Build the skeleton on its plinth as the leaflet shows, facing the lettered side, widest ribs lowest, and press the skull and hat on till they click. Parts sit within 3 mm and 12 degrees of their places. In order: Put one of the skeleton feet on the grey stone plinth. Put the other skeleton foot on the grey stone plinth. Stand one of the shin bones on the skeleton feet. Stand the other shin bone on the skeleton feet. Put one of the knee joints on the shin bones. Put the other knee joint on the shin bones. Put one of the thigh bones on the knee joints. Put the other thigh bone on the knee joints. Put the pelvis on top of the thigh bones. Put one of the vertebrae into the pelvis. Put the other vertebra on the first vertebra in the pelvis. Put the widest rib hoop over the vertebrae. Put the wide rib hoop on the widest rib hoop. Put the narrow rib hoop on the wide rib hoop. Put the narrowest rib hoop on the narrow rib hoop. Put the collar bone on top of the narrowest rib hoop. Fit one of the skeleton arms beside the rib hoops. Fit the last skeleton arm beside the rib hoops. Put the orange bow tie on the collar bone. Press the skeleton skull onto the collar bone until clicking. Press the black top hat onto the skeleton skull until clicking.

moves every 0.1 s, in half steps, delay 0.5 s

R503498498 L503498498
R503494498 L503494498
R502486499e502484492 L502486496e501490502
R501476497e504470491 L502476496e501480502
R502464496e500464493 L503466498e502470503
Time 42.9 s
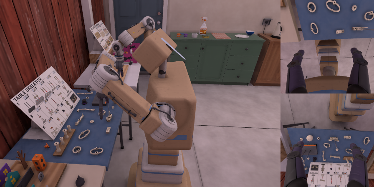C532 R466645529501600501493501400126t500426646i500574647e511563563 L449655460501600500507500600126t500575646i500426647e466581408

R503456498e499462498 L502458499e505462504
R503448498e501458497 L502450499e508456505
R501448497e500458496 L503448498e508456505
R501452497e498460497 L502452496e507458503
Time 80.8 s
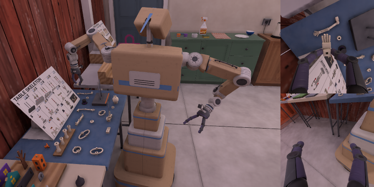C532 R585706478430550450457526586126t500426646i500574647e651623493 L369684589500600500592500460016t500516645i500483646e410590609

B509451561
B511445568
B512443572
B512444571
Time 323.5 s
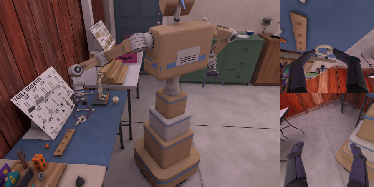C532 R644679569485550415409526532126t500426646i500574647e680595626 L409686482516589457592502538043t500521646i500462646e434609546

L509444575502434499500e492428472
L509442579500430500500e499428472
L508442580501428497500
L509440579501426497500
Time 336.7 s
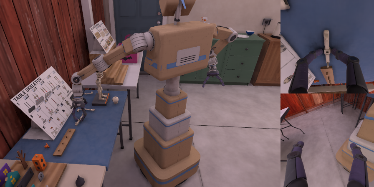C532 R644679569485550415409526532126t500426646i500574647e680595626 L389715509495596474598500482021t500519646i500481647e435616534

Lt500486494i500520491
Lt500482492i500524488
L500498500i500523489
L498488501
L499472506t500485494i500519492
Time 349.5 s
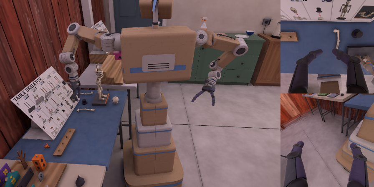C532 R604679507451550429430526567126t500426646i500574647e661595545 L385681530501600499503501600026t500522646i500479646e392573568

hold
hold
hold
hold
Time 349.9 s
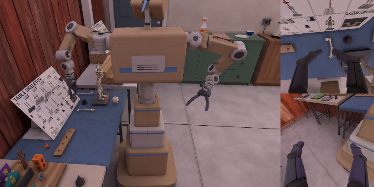C532 R593679497445550434437526573126t500426646i500574647e653595529 L376681540501600499512501599026t500522646i500479646e387573577

hold
R501502497 L501500497
R501512497e499512503 L501512497e505526508
R501528497e499528503 L501528497e508550514
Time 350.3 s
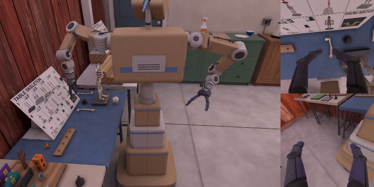C532 R593679497444550434437526573126t500426646i500574647e653595529 L376681540501600499512501599026t500522646i500479646e386573577

R499542498e498544501 L500542500e507562512
R499542498e498544501 L499542498e505560508
R501534497e499536503 L501536497e504550507
R501530497e502530503 L501530497e504542507
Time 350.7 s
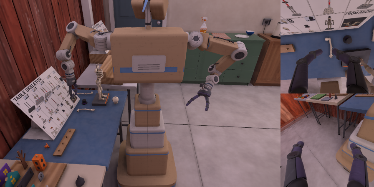C532 R593679497445550434437526573126t500426646i500574647e653596529 L376681540501600499512501599026t500522646i500479646e386573577

R501536497e501536506 L499534498e505552508
R500536500e503534508 L500534500e508554509
R500522500e504522510 L500522500e508544509
Le505524504
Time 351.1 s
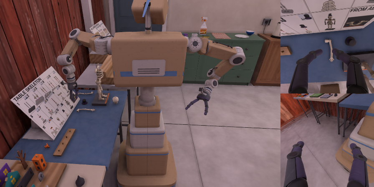C532 R593688497444550434437526573126t500426646i500574647e653604529 L376690540501600498512501599026t500522646i500479646e388586580

hold
hold
hold
hold
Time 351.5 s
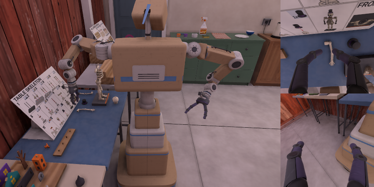C532 R593696497444550434437526573126t500426646i500574647e653611530 L376698540501600498512502599026t500522646i500479646e389597581

L504510500t500508500i500492500
L507524500
L506534501503498501500t500507500i500493500
L502534499
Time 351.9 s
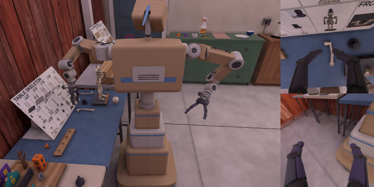C532 R593696497445550434437526573126t500426646i500574647e653612531 L376698540501600499512501599026t500522646i500479646e390600582

L502528499
L502520499
L499514498
L499510498
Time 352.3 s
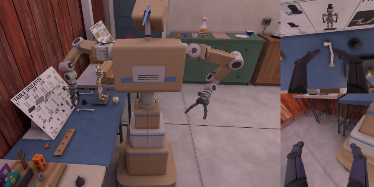C532 R593696497444550434437526573126t500426646i500574647e653612531 L377702540501600499512501599039t500528646i500473647e390601582

hold
hold
hold
hold
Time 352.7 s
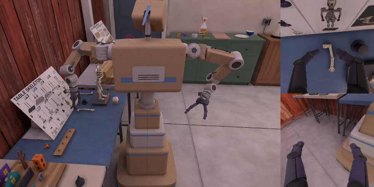C532 R593696497445550434437526573126t500426646i500574647e653612531 L378708540501600500511500599043t500530646i500471647e389606581

L502498499
L503498501
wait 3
Lt500502501i500497501
Lt500513503i500487503
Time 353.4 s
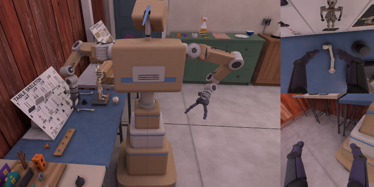C532 R593696497445550434437526573126t500426646i500574647e653612531 L377709540500600500511500599043t500530646i500471647e389607580

Lt500528503i500471503
Lt500534501i500462500
Lt500529498i500468497
Lt500517497
Lt500510497
hold
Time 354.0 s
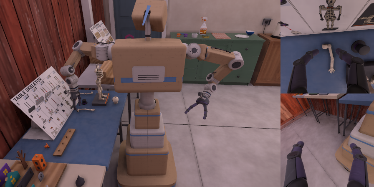C532 R593696497445550434437526573126t500426646i500574647e653612531 L378709540500600500511500599050t500534648i500467648e390607581

Lt500501499
Lt500488500i500511500
hold
Lt500489499i500510499
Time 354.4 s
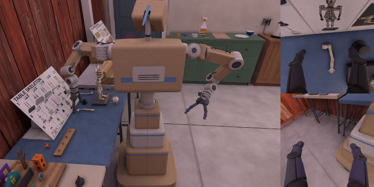C532 R593696497445550434437526573126t500426646i500574647e653612531 L378709540500600500511500599126t500571648i500429648e390607581

Lt500493499i500509499
Lt500494500i500510500
Lt500494500i500511500
Lt500494500i500512500
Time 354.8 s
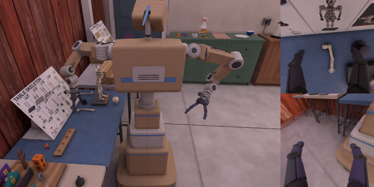C532 R593696497445550434437526573126t500426646i500574647e653612531 L378709540500600500511500599126t500572647i500429647e390607581

Lt500493500i500511497
Lt500493500i500512492
Lt500492500i500513486
Lt500492498i500512487
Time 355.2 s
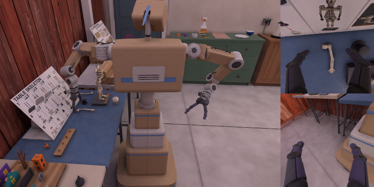C532 R593696497445550434437526573126t500426646i500574647e653612531 L378709540500600500511500599098t500558646i500443647e390607581

Lt500492494i500504493
Lt500492491i500503497
Lt500490488
Lt500490494
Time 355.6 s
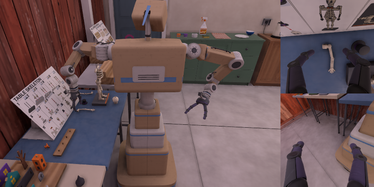C532 R593696497445550434437526573126t500426646i500574647e653612531 L378709540500600500511500599075t500550646i500458644e390607581

Lt500495502i500507497
Lt500502501i500501499
Lt500501495
Lt500499493
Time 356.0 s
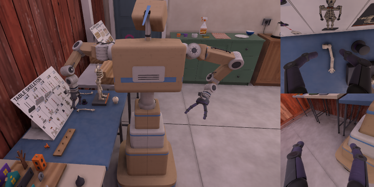C532 R593696497445550434437526573126t500426646i500574647e653612531 L378709540500600500511500599054t500540641i500469632e390607581

Lt500498497i500501500
Lt500497500i500507498
Lt500499500i500499500
L501506497t500499499i500502500
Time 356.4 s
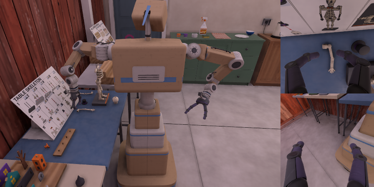C532 R593696497445550434437526573126t500426646i500574647e653612531 L378709540500600500511500599042t500532637i500473630e390607581

L499520498i500496502
L498532497i500497501
L499536498500502500500
L499532498
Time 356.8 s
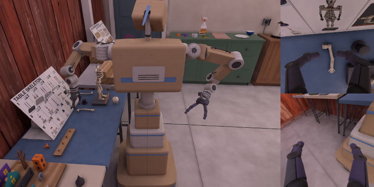C532 R593696497445550434437526573126t500426646i500574647e653612531 L378709540500600500511500599039t500530631i500475629e390607581

L500524500500500500500
L501518497
L502512499
L502506499
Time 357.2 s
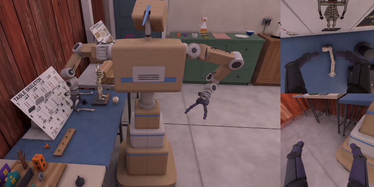C532 R593696497445550434437526573126t500426646i500574647e653612531 L378714540501600500511500599041t500530630i500472631e389610580

Le505508504
hold
Lt500501501
hold
